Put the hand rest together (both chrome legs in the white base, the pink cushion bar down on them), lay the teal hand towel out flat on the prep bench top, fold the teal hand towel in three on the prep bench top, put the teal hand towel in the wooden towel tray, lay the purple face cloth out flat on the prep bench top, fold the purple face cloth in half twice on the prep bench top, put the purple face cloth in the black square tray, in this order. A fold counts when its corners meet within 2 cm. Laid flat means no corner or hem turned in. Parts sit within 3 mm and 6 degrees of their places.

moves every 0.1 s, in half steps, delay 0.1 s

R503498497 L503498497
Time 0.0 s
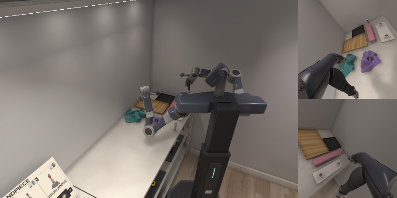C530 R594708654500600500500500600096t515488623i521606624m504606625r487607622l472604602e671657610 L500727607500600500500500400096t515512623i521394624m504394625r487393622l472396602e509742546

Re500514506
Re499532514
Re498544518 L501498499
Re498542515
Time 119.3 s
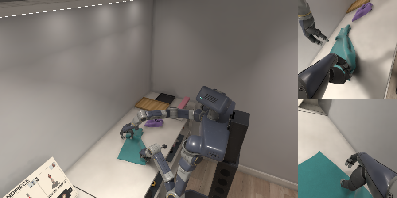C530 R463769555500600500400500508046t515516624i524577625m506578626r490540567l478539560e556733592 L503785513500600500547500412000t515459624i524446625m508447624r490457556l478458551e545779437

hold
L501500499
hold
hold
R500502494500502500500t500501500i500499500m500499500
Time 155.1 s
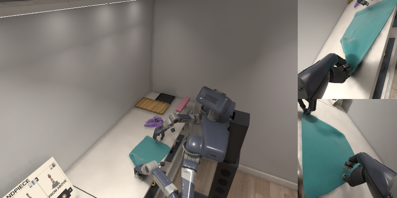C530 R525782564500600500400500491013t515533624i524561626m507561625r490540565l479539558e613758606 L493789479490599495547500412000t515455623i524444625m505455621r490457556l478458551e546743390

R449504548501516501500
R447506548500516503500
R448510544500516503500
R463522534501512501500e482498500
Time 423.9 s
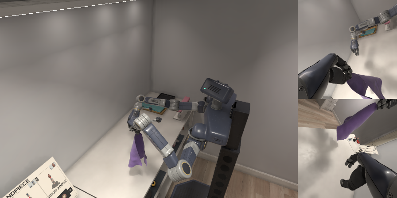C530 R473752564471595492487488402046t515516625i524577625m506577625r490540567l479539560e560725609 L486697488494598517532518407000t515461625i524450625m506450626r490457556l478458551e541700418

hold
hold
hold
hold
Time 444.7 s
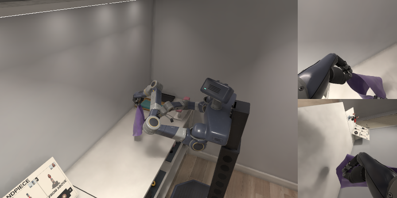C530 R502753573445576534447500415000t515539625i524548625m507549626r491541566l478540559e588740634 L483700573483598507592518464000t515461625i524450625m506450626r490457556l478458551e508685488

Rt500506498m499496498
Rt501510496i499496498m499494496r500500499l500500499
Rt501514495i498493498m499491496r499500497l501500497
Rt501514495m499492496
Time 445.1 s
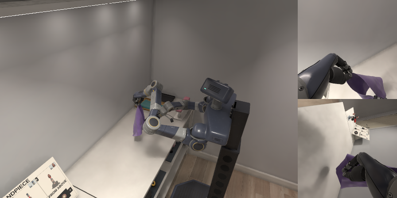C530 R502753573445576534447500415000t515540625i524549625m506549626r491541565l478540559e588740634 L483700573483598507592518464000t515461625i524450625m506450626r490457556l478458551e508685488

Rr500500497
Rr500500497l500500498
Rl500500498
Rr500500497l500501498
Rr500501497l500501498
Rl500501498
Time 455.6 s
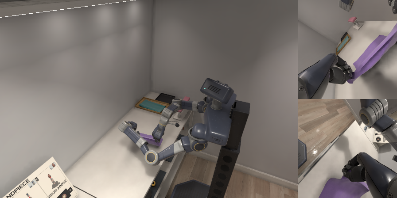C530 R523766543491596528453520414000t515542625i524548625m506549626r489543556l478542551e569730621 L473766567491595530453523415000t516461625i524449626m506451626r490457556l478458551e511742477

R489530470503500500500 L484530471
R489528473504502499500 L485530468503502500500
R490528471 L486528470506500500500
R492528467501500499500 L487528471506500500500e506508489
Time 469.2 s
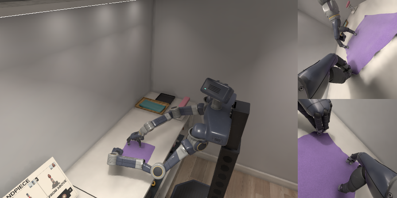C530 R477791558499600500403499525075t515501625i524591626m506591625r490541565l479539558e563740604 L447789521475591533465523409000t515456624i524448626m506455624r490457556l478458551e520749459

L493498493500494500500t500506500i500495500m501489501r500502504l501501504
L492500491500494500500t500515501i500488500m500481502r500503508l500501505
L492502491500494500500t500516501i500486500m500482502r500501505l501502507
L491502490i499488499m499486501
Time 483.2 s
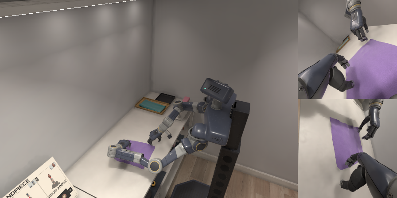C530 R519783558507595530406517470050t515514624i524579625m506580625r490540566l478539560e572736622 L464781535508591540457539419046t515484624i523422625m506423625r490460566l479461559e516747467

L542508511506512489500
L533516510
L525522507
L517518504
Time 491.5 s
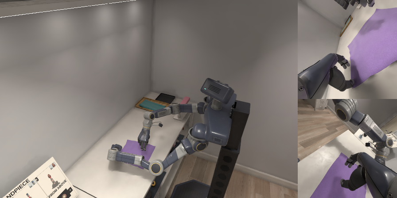C530 R499772534499600500466500406045t515517624i524577625m506577625r490540566l479539559e563734609 L444789529477592530473524407043t516481624i523422625m506423625r490460566l479461559e517749465

L499504501
L500504500t499505500
Lt499506500
Lt499506501
Lt499506501
Lt499506501
hold
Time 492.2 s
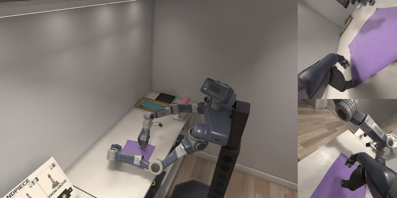C530 R499772534499600500466500406045t515517624i524577625m506577625r490540566l479539559e563734609 L444789530477592530473524407045t514483624i523422625m506423625r490460566l479461559e517748465

Lt500506501
hold
Lt500506501
hold
Lt500507500
Lt501507500
hold
L501506499499500499500
hold
L503506497
hold
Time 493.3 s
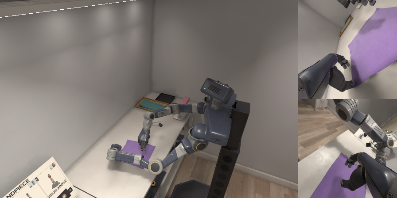C530 R499772534499600500466500406045t515517624i524577625m506577625r490540566l479539559e563734609 L444789530477593530473523407046t514484624i523422625m506423625r490460566l479461559e516748466

hold
L503502497
L501494499t502507500
L503482500
L507468502t501501500e495486491
L517464509493502495500t499496500
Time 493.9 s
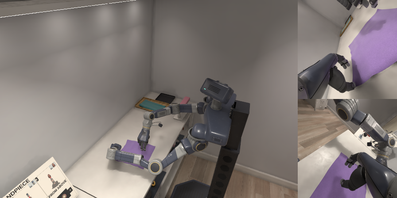C530 R499772534500600500466500406045t515517624i524577625m506577625r490540566l479539559e563734609 L443787530478593530473523407052t516490624i523422625m506423625r490460566l479461559e516747465

L525468518486504491500t499494500
L531472526481506488500
L534472529479508486500
L535474530479508486500
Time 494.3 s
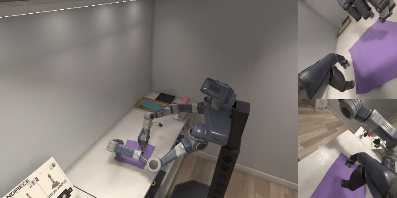C530 R499772534499600500466500406045t515517624i524577625m506577625r490540566l479539559e563734609 L449780533485597520471515405047t515484624i523422625m506423625r490460566l479461559e514743465

L534474529479506486500
L535478530484504488500
L537484532486504491500
L529490533488504492500
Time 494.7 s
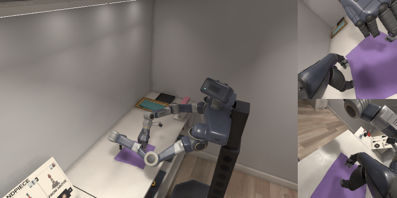C530 R499772534500600500466500406045t515517624i524577625m506577625r490540566l479539559e563734609 L457776539495600506468505405046t515484624i523422625m506423625r490460566l479461559e510737470

L521494532492504494500
L517496525496502496500
L512496516497500497500
hold
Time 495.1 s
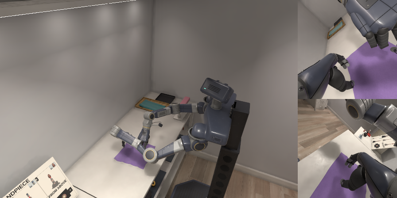C530 R499772534500600500466500406045t515517624i524577625m506577625r490540566l479539559e563734609 L461775545500600501466501406046t515484624i523422625m506423625r490460566l479461559e509735475

hold
L503498500
hold
R504500502
R504504502 L503502500
R503508500 L503506500
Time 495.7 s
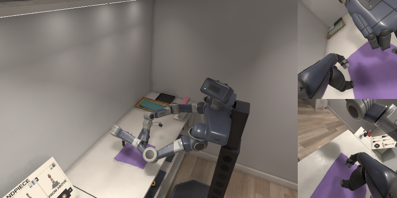C530 R499772534499600500466500406045t515517624i524577625m506577625r490540566l479539559e563734609 L461774545500600500466500406046t515484624i523422625m506423625r490460566l479461559e509735476

R501516501 L503512500
R501522501 L503518503
R501528501500498500500e501508499 L503524503
R501532501 L503528503499498501500e501506501
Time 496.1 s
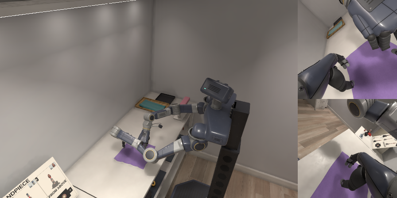C530 R499776534500600500466500406045t515517624i524577625m506577625r490540566l479539559e563736609 L461777546500600500466501406046t515484624i523422625m506423625r490460566l479461559e509736477

R501532501500498500500 L503530503
R504532499 L503528503500498500500
R503530497499498501500 L503526503
R504528499 L503520500501498501500
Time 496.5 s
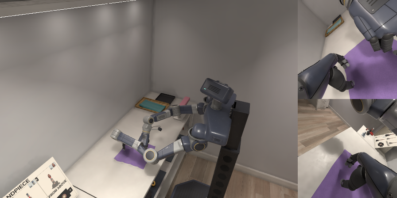C530 R499783534500600500467500405045t515517624i524577625m506577625r490540566l479539559e564738608 L461784546500600500467500405046t515484624i523422625m506423625r490460566l479461559e510738477

R503518500 L503514500
R503512500 L503508500
hold
L503500500
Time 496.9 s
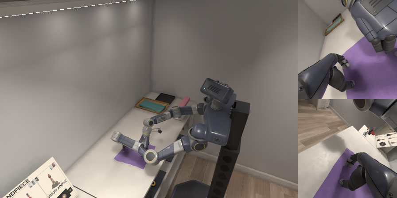C530 R499788534500600500468500405045t515517624i524577625m506577625r490540566l479539559e565741607 L461788546500600500468500405046t515484624i523422625m506423625r490460566l479461559e511740477

hold
hold
R501504499 L503504500
R501510499 L503510500
R503510500 L503510500
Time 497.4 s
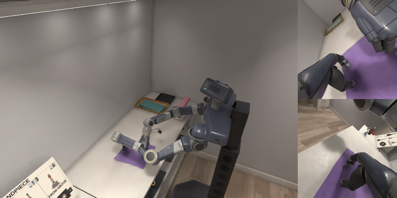C530 R499789534499600500468499405045t515517624i524577625m506577625r490540566l479539559e565741607 L461789546500600500468500405046t515484624i523422625m506423625r490460566l479461559e511740477

R503506500 L501506499
R503504500
L503500500
hold
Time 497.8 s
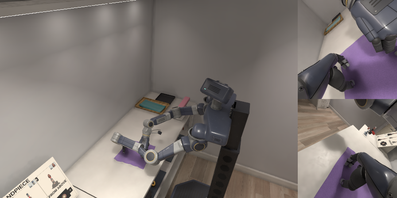C530 R499791533499600500468500405045t515517624i524577625m506577625r490540566l479539559e565742607 L460791546500600500468500405046t515484624i523422625m506423625r490460566l479461559e511741477

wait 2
Rt500505500i500495500m500495500 Lt500495500i500504500m500504500
hold
Ri500495500m500495500 Li500504500m500504500
Rt500504500i500495500m500495500 Lt500496500i500504500m500504500
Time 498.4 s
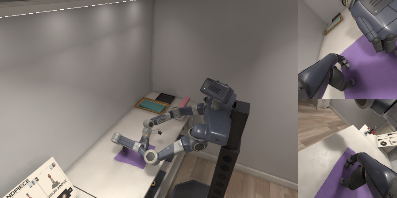C530 R499791533500600500468500405039t515520624i524574625m506574625r490540566l479539559e565742607 L460791546500600500468500405040t515481625i523425625m506426625r490460566l479461559e511741477

Rt500504500i500495500m500495500 Lt500496500i500504500m500504500
Rt500504500i500495500m500495500 Lt500496500i500504500m500504500
Rt500504500i500495500m500495500 Lt500495500i500504500m500504500
Rt500504500i500495500m500495500 Lt500495500i500504500m500504500
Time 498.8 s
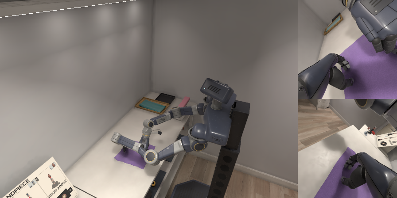C530 R499791533500600500468500405028t515524624i524568625m506568625r490540566l479539559e565742607 L460791546500600500468500405031t515477625i523430625m506431625r490460566l479461559e511741477

Rt500504500i500495500m500495500 Lt500495500i500504500m500504500
Rt500505500i500495500m500495500 Lt500495500i500504500m500504500
Rt500505500i500495500m500495500 Lt500495500i500504500m500504500
Rt500505500i500495500m500495500 Lt500495500i500504500m500504500
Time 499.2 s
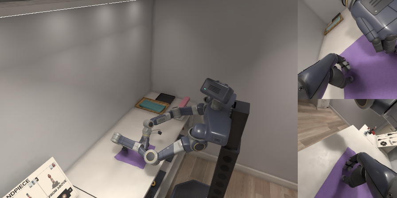C530 R499791533500600500468500405018t515529624i524562625m506562625r490540566l479539559e565742607 L460791546500600500468500405021t515471625i523435625m506436625r490460566l479461559e511741477

Rt499505500i500495500m500495500 Lt499495500i500504500m500504500
Rt499505500i500494500m500495500 Lt499495500i500504500m500504500
Rt500505500i500494500m500495500 Lt500495500i500504500m500504500
Rt500505500i500494500m500495500 Lt500494499i500504500m500505500
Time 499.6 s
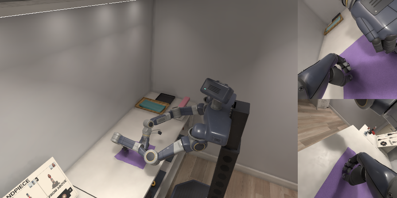C530 R499791533500600500468500405005t515535625i524555626m506555625r490540566l479539559e565742607 L460791546500600500468500405010t515465625i523440625m506440625r490460566l479461559e511741477

Rt500505500i499494499m500495500 Lt500494499i500504500m500505500
Rt500505500i499495499m500494500 Lt500495500i500505500m500505500
Rt500506500 Li500505500m500505500
Rt500507499i500497499 Lt500495500i500505500m500505500
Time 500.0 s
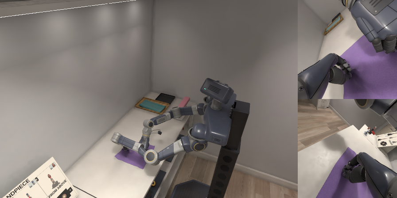C530 R499791533500600500468499405000t515540625i524549625m506550626r490540566l479539559e565742607 L460791546500600500468500405000t515460624i523445625m506446626r490460566l479461559e511741477

Ri500499500m500498499 Lt500494499i500506499m500506499
Rt501508497i499497499m500496498 Lt500498499i500507499m500507499
Rt501512496i498494498m499494497r500500497l500500498 Lt501493498i499504499m499505498r500500499
Rt501513495i497493497m499493496l500500497 Lt501488496i498505498m499506496r500500498l500500499
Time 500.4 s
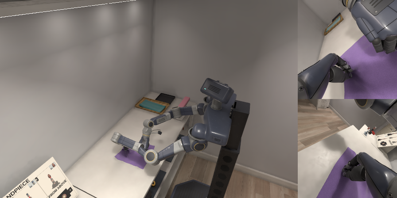C530 R499791533499600500468499405000t515541625i525549625m507548626r490540566l479539559e565742607 L460790546500600501468500405000t515461626i525448626m507447627r490460566l479461559e511741477

Rr500500497 Lt501482494i498506497m499507495r500500497l500500497
Rr500500497l501500497 Lr500500497l501500497
Rr500500497 Lt501484495i498506498r500500497
Rr500500497l501501498 Lr500500497l501499498
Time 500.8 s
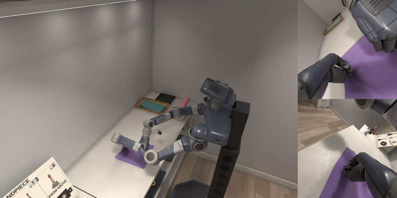C530 R499791533500600500468500405000t515542625i524549625m507547626r490540562l479539556e565742607 L460790546500600500468500405000t515460625i525449625m507448626r490460564l479461557e511741477

Rr500500497l500500498 Lr500500497l500500498
Rl500500498 Lr500500497l500500498
Rr500501497l500500498 Lr500500497l500500498
Ll500499498
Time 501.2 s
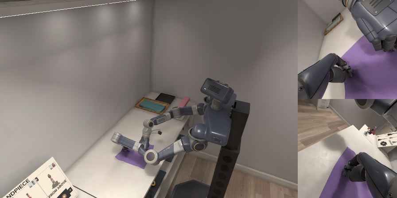C530 R499791533499600500468500405000t515542625i524549625m507547626r490540559l479540553e565742607 L460790546500600500468500405000t515460626i524449626m507448626r490460560l479461554e511741477

Rl500501499 Lr500499498l500499498
Rr499501499
Rl500501499 Lr499499498l500499499
Rr499502499l500501499 Lr499499499
Ll500499499
Rl500501500 Lr500498499
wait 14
R501498501
R501492501t501508497i499497499m499498498r500500501l500499501 L504498502
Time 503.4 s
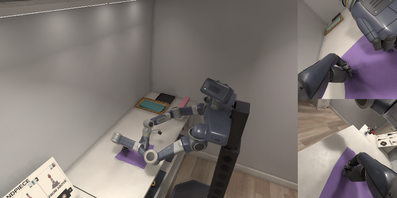C530 R499791533499600500468499405000t515542625i524549625m507547626r490543556l478542551e565742607 L460790546500600500468500405000t515460626i524449626m507448626r490457556l478458551e511741477

R503488500t500492500i502512502m500513501r500500503l501498503 L504494502
R503488500t500475500i501526501m500528500r500498507l501499505 L503490500
Rt500471500i501529501m501529500r500498508l501498507 L503486500
R503496500i500519499m499521499 L504482499
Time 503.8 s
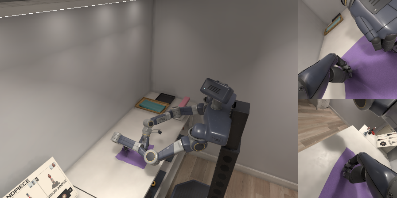C530 R499789533500600500468500405009t515535625i525559627m507560626r490542559l478540554e565742607 L461790546500600500468500405000t515460626i524448626m507448626r490457556l478458551e511741477

Ri499510498m499509499r500499503 L504480499
Ri499503499r500500502l500500501 L504480499
Rt500499500l500500501 L506482500
L504484502
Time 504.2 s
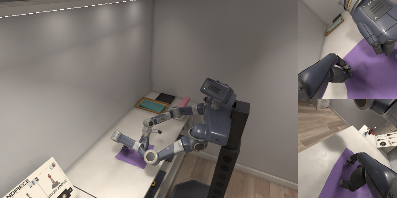C530 R499789533500600500468500405051t515513624i524580625m506580625r490540566l479539559e565742607 L461786546500600500468500405000t515460626i524448626m507448626r490457556l478458551e510740476

L504486502
L504490502
hold
hold
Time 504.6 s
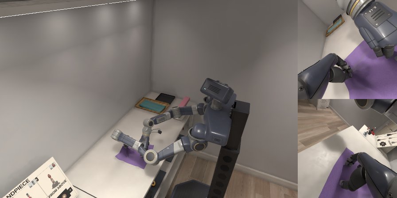C530 R499789533500600500468500405052t515513624i524580626m506580625r490541566l479539560e565741607 L461783546500600500468500405000t515460626i524448626m507448626r490457556l478458551e510739476

hold
R510496499t500495500i500505500m500505500
R519494494
R523496493t500496500
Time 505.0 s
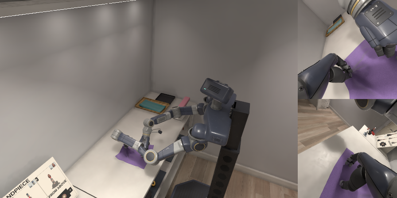C530 R500789533499600500468499405057t515511625i524582626m506583625r490541566l479539560e565742607 L461783546500600500468500405000t515460626i524448626m507448626r490457556l478458551e510739476

R523498493e504498507
R519502494
R514504495
R509508498
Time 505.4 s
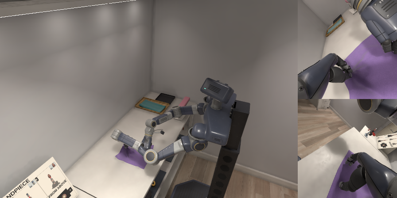C530 R504789531499600500468500405061t515508624i524585626m506585625r490541566l479539560e566742609 L461783546500600500468500405000t515460626i524448626m507448626r490457556l478458551e510739476

R503508500
R501508501
R503506500
hold
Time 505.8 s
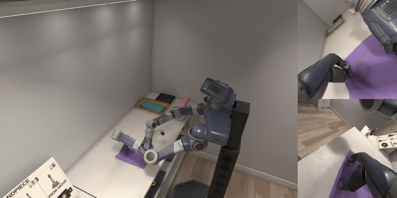C530 R504791531500600500468499405061t515508624i524585626m506585625r490541566l479539560e567743609 L461783546500600500468500405000t515460626i524448626m507448626r490457556l478458551e510739476

R503500500
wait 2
Rt500505500i500496500m500496500
Ri500495500m500495500
Rt500505500m500495500
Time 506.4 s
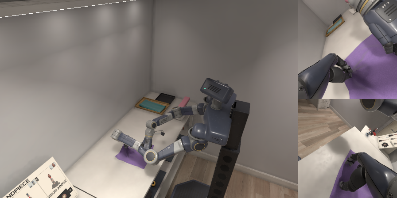C530 R504791531500600500468500405058t515510625i524583626m506583625r490541566l479539560e567743609 L461783546500600500468500405000t515460626i524448626m507448626r490457556l478458551e510739476

Rt500504500i500495500m500495500
Rt500504500i500495500m500495500
Rt500504500i500495500m500495500
Rt500504500i500494500m500495500
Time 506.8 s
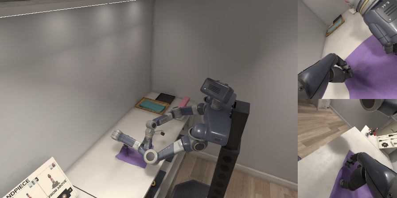C530 R504791531500600500468500405047t515515625i524577626m506577625r490541566l479539560e567743609 L461783546500600500468500405000t515460626i524448626m507448626r490457556l478458551e510739476

Rt500504500i500494500m500495500
Rt500504500i500494500m500495500
Rt500505500i500494500m500496500
Rt500505500i500494500m500496500
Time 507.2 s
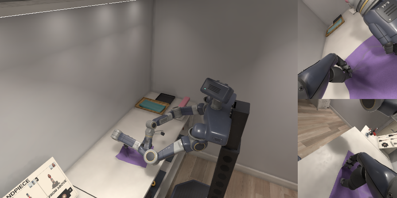C530 R504791531500600500468500405036t515519625i524570626m506571625r490541566l479539560e567743609 L461783546500600500468500405000t515460626i524448626m507448626r490457556l478458551e510739476

Rt500505500i500494500m500496500
Rt500505500i500494500m500496500
Rt500506500i500494500m500496500
Rt500506500i500494500m500496501
